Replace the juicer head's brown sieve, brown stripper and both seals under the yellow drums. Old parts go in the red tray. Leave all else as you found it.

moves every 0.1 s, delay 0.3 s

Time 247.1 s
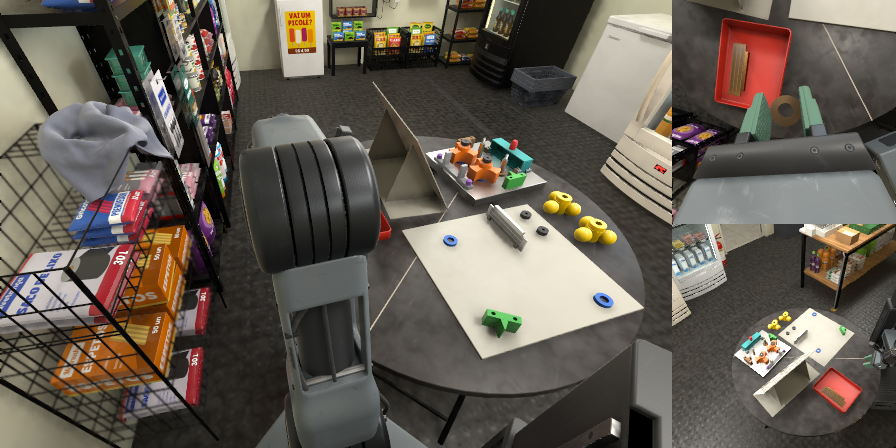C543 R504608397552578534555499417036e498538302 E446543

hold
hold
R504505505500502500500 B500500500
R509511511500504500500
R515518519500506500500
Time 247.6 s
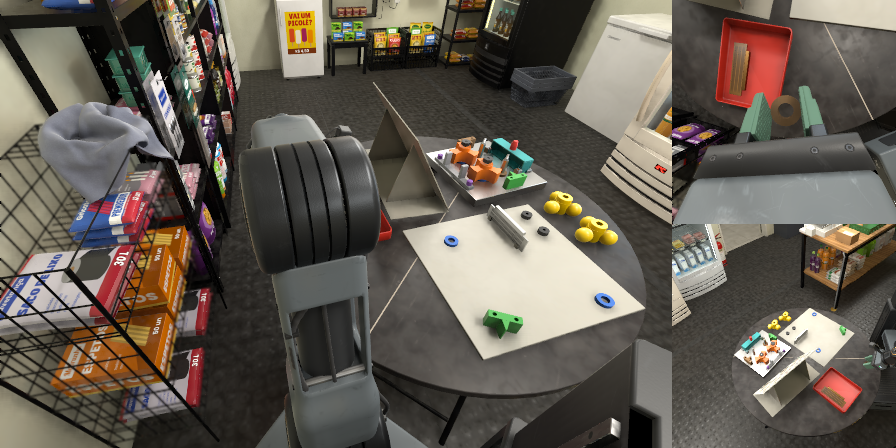C543 R503607397552578534555500417036e498538302 E446543

R518522524500508500500
R521525528501510500500
R522525528501510500500
R522524528501509500500
R521524528500509500500
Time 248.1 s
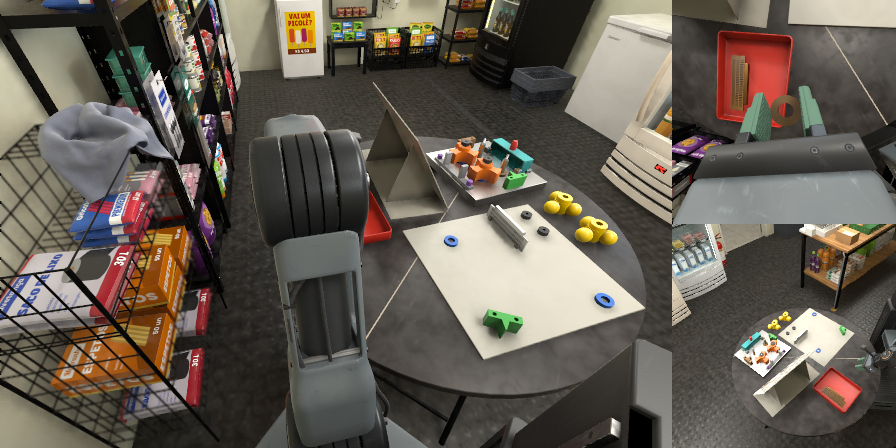C543 R510615406555578528546499411036e497541312 E446543

R521525528500509500500
R521526528501509500500
R518530524501508500500
R513535518500506500500
R508539512
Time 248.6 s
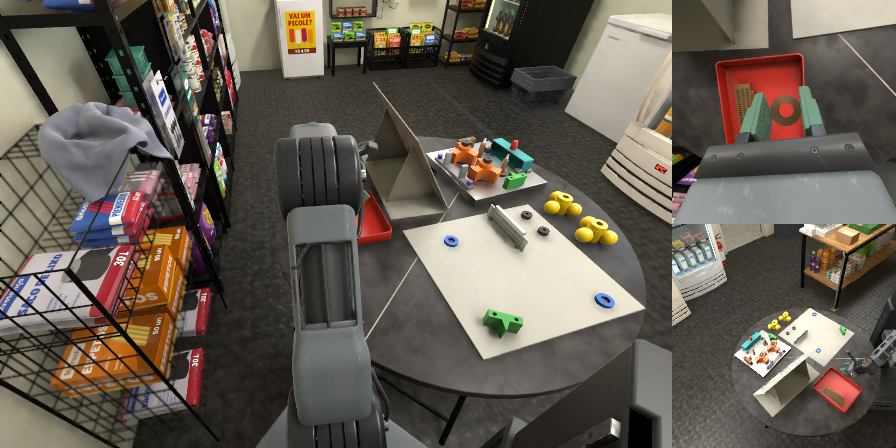C543 R522629420559578518530500405036e498552331 E446543

R505540508
R503537504
R502531502
R501524501501500500500
R501517501
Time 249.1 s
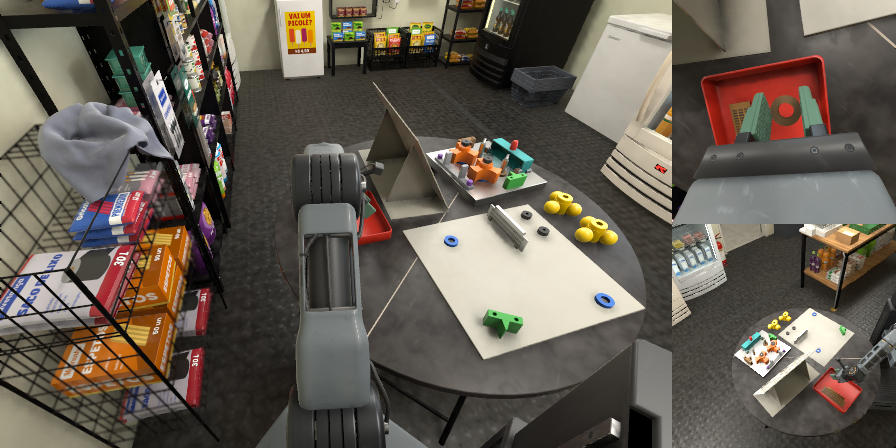C543 R528648428561578514523500403036e500566345 E446543

R501512501
R501507501
R501503500
hold
hold
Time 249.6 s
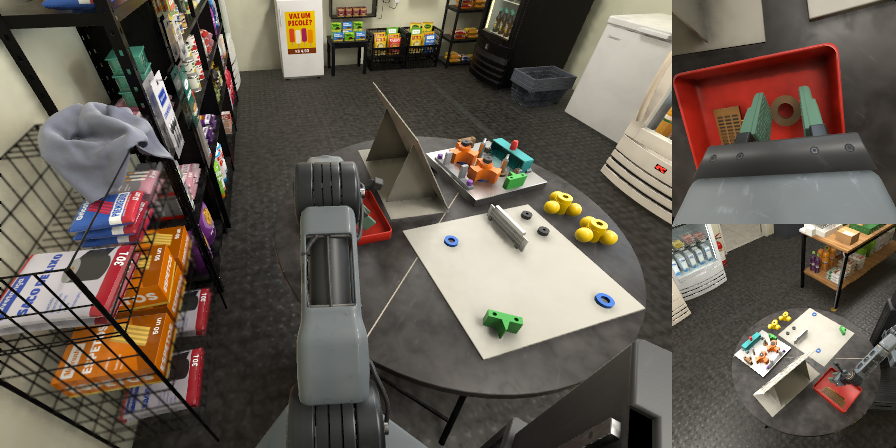C543 R528658428561578515523501403036e500572349 E446543

hold
R500501500
R500502500
R500503500
R500503500
R500505500
R500505500
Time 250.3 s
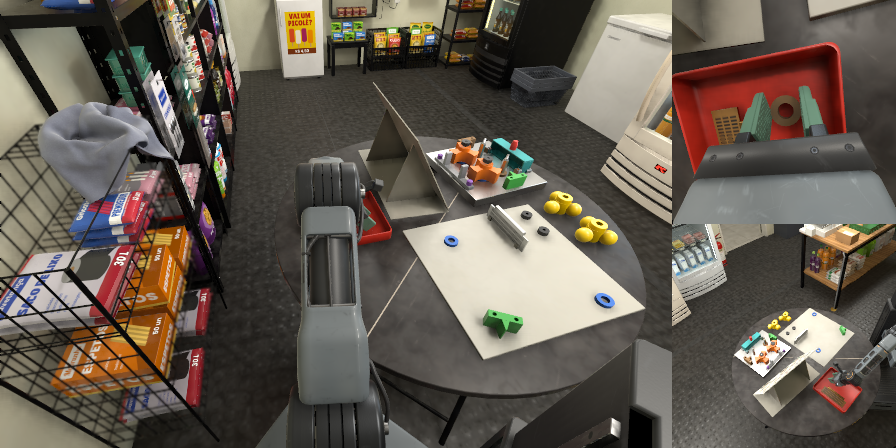C543 R529659428561578515523501403036e500572349 E446543

R500504500
R499502500
hold
R500501500
hold
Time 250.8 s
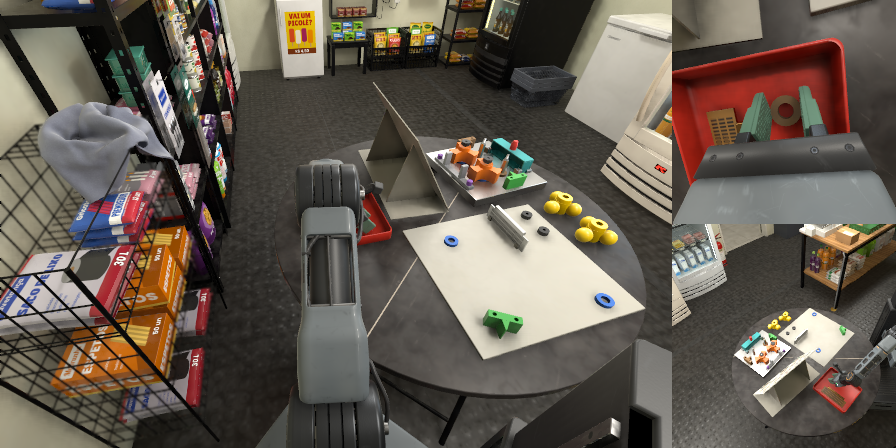C543 R529661428561578515523500403036e500573350 E446543

hold
R500500499500500500514
R500500499500500500512
hold
hold
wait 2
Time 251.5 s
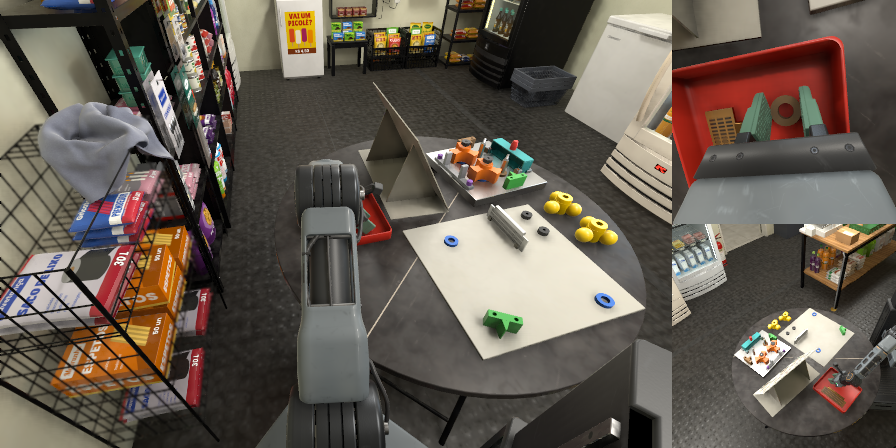C543 R529662428561578515523500403036e500573350 E446543

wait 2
R500492500
R499482500
R498468500
R499461498
R504462491
